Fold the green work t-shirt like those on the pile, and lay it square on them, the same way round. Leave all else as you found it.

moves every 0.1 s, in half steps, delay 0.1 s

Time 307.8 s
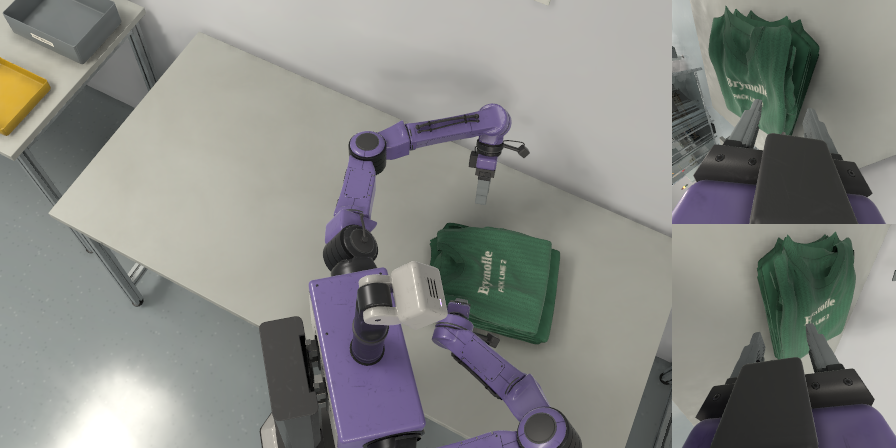C563 R584901393524585547514449585060e601809302 L606901476498585447528552581061e526857481

R538450493488502504505e495486471 L536452487512498496506
R538452493489502503500e498492473 L537452486511498497500
R538454496489502503506 L535454486509498496506
R535456496492502502500 L533456485508498498500
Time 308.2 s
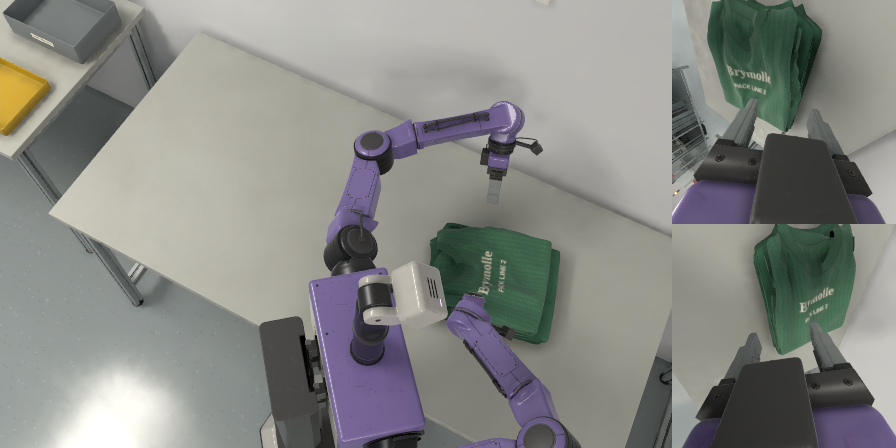C563 R591892391523588541516455588071e599806297 L612892474500588453528545585072e530855480

R536456499492502502505 L532458487508498498505
R534460498 L531460484
R532462499494500501506 L530462486506500499506e532494490
R530466497494500501500 L527466486506500499500e532496490
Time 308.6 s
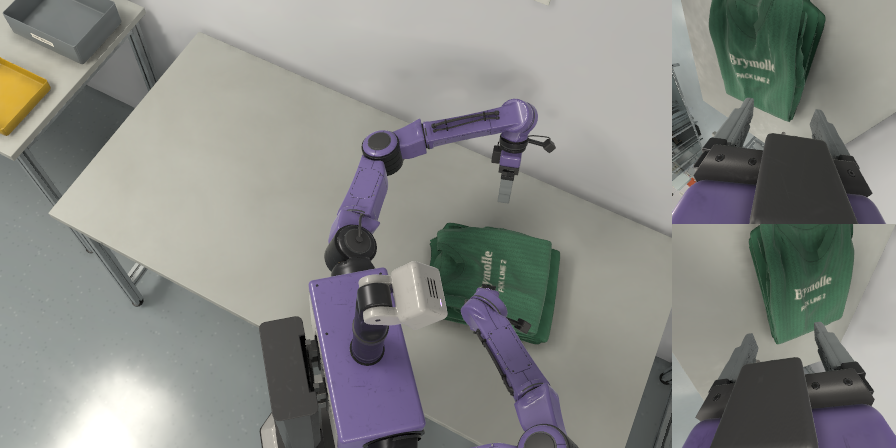C563 R597885391522591536518460590082e599804294 L617885471502590457528540587083e536853479

R529470499496500502505 L525468487506500499505
R524474499497500501500 L521474489
R522478499 L518476490
R513484499498500499500 L513486494501500498500
